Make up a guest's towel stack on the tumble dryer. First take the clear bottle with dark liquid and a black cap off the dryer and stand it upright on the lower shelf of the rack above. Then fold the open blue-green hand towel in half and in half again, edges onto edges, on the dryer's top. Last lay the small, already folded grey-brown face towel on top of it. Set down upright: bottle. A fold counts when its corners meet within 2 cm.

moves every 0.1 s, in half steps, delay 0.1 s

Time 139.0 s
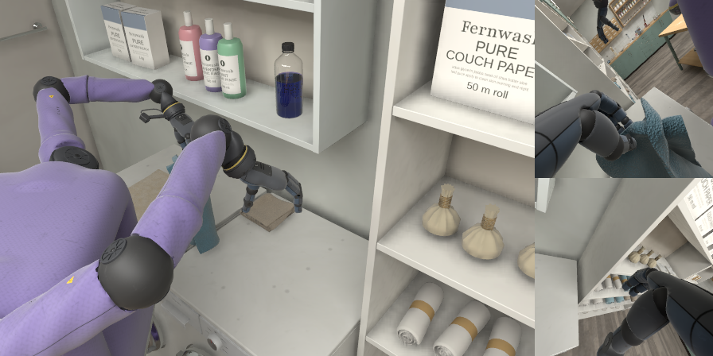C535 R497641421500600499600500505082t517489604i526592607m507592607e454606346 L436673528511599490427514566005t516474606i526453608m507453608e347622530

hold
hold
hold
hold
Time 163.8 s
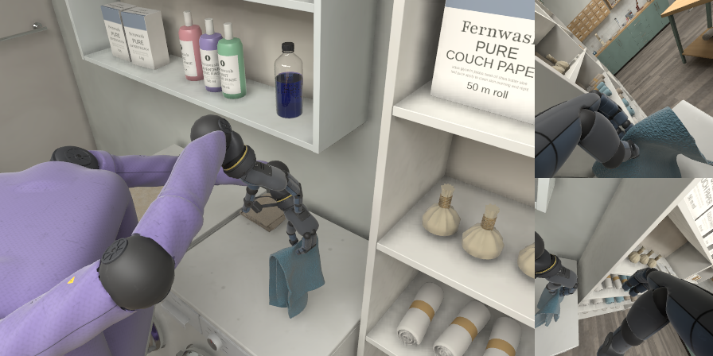C535 R497641421500600499600500505082t517489604i526592607m507592607e453606346 L513703455501600500428501570006t516484605i526463605m507463605e434674508

hold
hold
hold
L496504499512500510500
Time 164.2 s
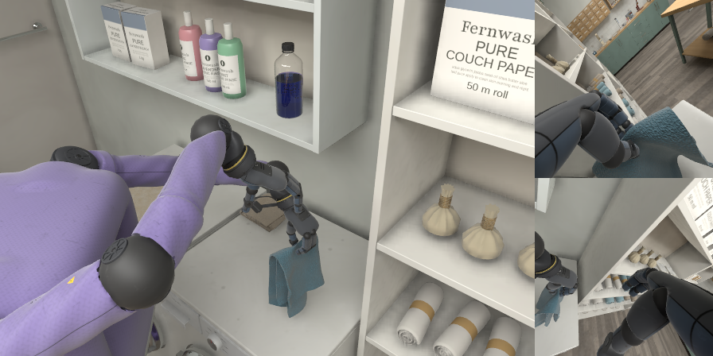C535 R497641421500600499600500505082t517489604i526592607m507592607e453606346 L513703455501600500428501570006t516484605i526463605m507463605e434674508

L494512501522500523500
L496516501524500526500
L494516501524502525500
L492514501524502525500
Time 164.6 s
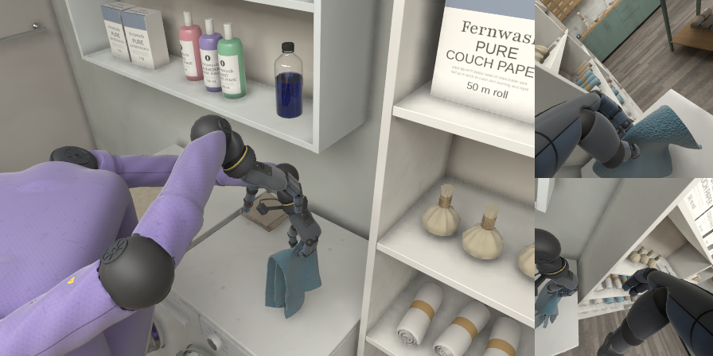C535 R497641421500600499600500505082t517489604i526592607m507592607e453606346 L512706457485598514430479568005t516484606i526463605m507463605e439671503

L492516503526500524500
L490518504526500524500
L489518506524500523500
L485516510521500519500
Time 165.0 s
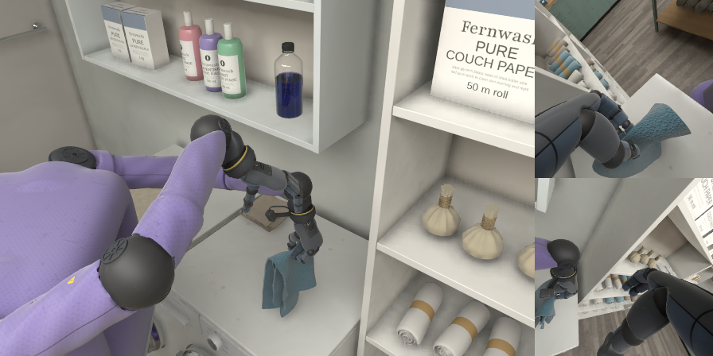C535 R497641421500600499600500505082t517489604i526592607m507592607e453606346 L510710458467589532437454562005t516484606i526464604m507464604e445667495

L480514515517500516500
L477512518512500512500
L475512520509500509500
L475512522507500507500
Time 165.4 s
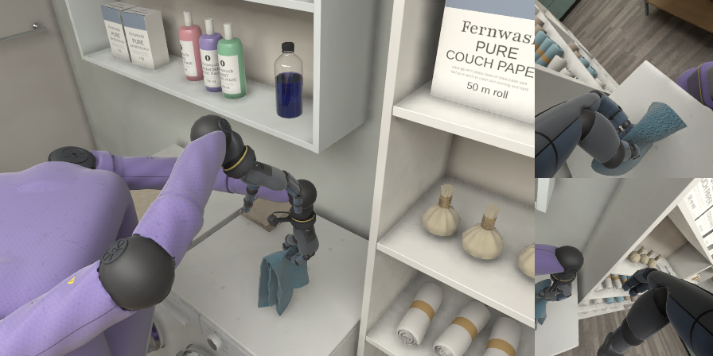C535 R497641421500600499600500505082t517489604i526592607m507592607e453606346 L506714462458581541442441556005t516485606i526464604m507464604e447667492

L473512521507500507500
L471512523505500505500i500516489
L470510525503500504500
L470508525
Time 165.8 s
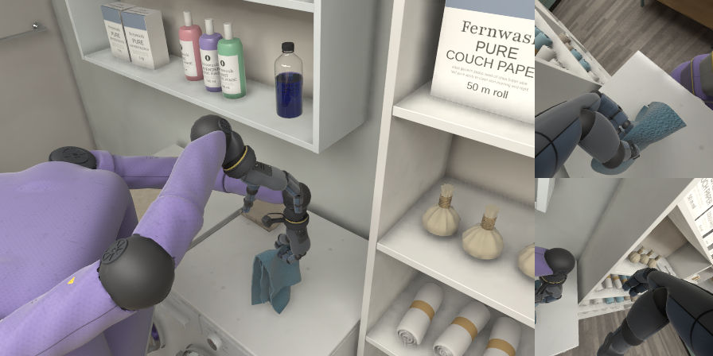C535 R497641421500600499600500505082t517489604i526592607m507592607e453606346 L500717468455577545445436554005t516485606i526464604m507464604e444668496

L470508525
L470508527
L468508527
L468506525
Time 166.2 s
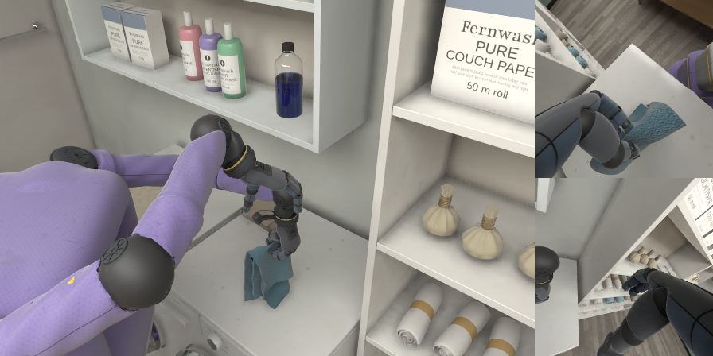C535 R497641421500600499600500505082t517489604i526592607m507592607e453606346 L494719474454577545445436554005t516485606i526464604m507464604e439671503

L471506523
L482504513e490496516
L492500503
hold
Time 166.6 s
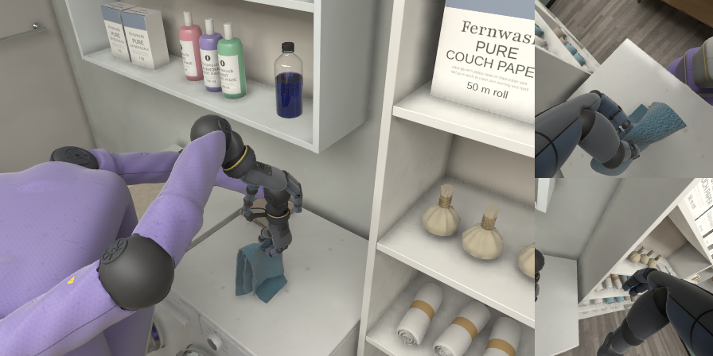C535 R497641421500600499600500505082t517489604i526592607m507592607e453606346 L489721479454577545445436554005t516485606i526464604m507464604e434671509

hold
hold
hold
hold
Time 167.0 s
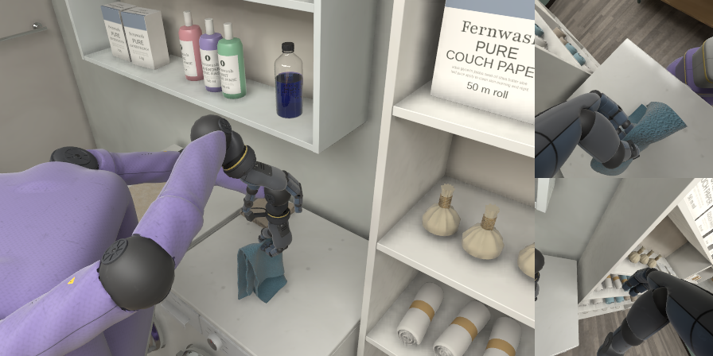C535 R497641421500600499600500505082t517489604i526592607m507592607e453606346 L489721479454577545445436554005t516485606i526464604m507464604e434671509

hold
hold
hold
hold
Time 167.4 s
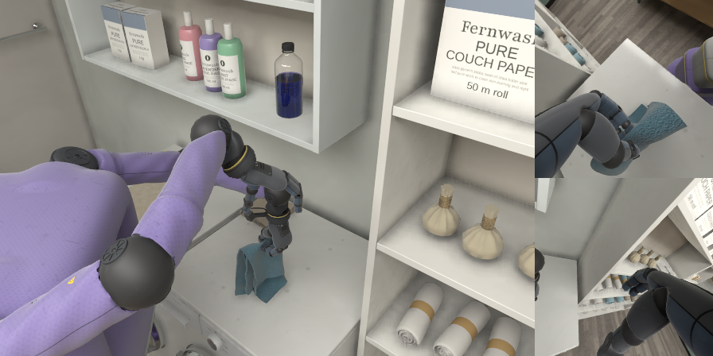C535 R497641421500600499600500505082t517489604i526592607m507592607e453606346 L489721479454577545445436554005t516485606i526464604m507464604e434671509

hold
hold
hold
hold
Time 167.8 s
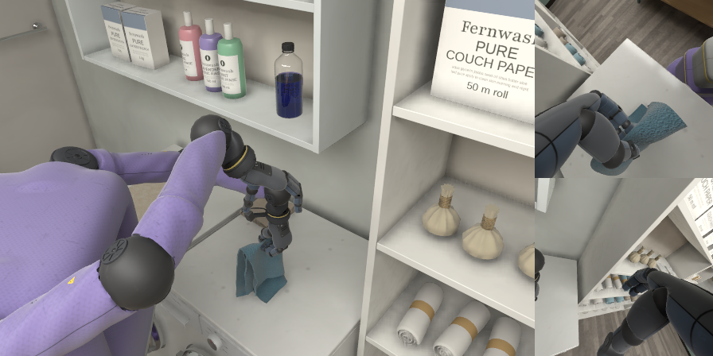C535 R497641421500600499600500505082t517489604i526592607m507592607e453606346 L489721479454577545445436554005t516485606i526464604m507464604e434671509

hold
hold
hold
hold
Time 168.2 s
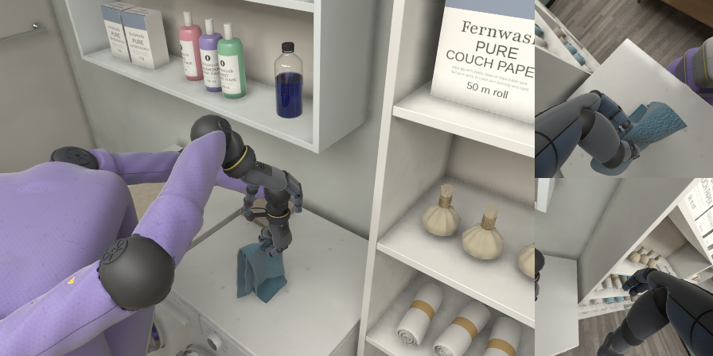C535 R497641421500600499600500505082t517489604i526592607m507592607e453606346 L489721479454577545445436554005t516485606i526464604m507464604e434671509

hold
hold
hold
hold
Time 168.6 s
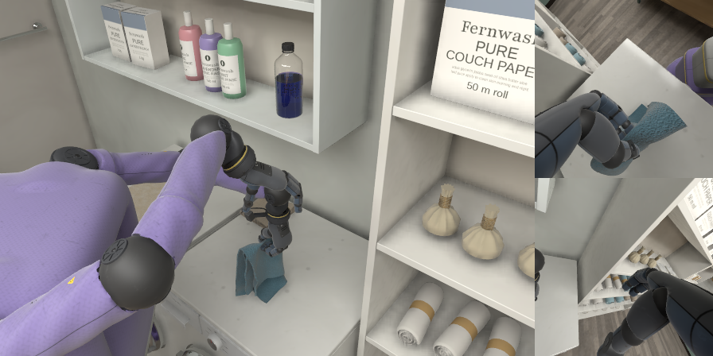C535 R497641421500600499600500505082t517489604i526592607m507592607e453606346 L489721479454577545445436554005t516485606i526464604m507464604e434671509

hold
hold
hold
hold
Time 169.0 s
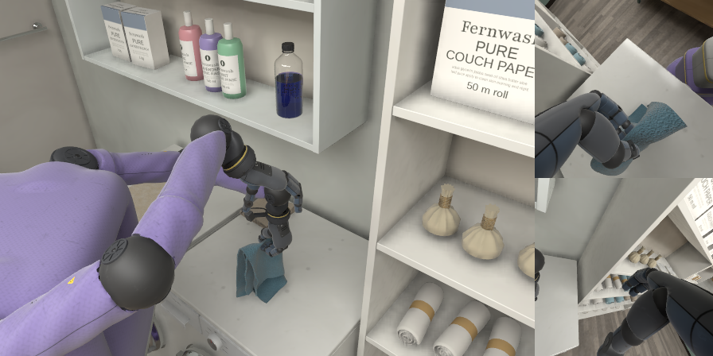C535 R497641421500600499600500505082t517489604i526592607m507592607e453606346 L489721479454577545445436554005t516485606i526464604m507464604e434671509

hold
hold
hold
hold
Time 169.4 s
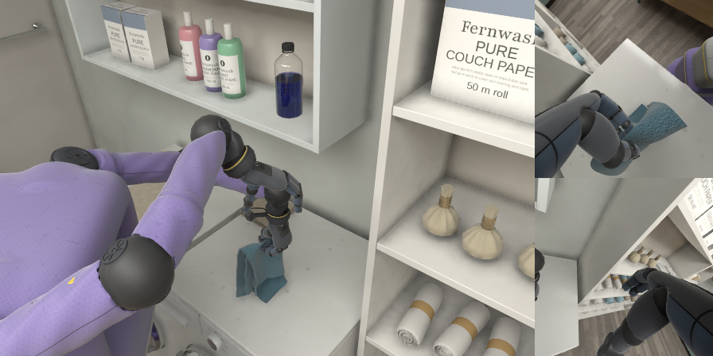C535 R497641421500600499600500505082t517489604i526592607m507592607e453606346 L489721479454577545445436554005t516485606i526464604m507464604e434671509

hold
L506480489495500493500
L515464479488500486500
L519458477485500484500
L519458477486500486500
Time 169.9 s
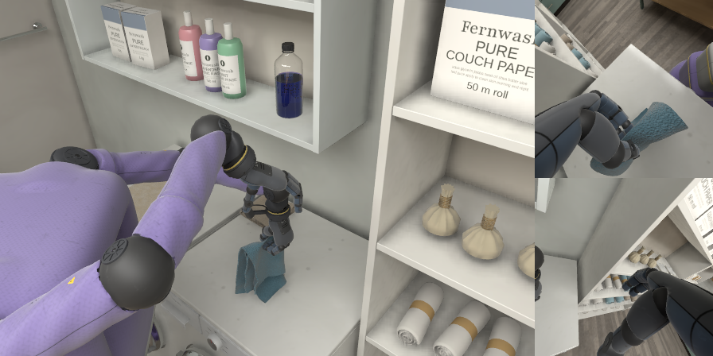C535 R497641421500600499600500505082t517489604i526592607m507592607e453606346 L491718477459581541442442557005t516485606i526464604m507464604e434670510

L522462474483500484500i500516488
L524466474483500484500
L524470472485500484500
L526472470485500484500
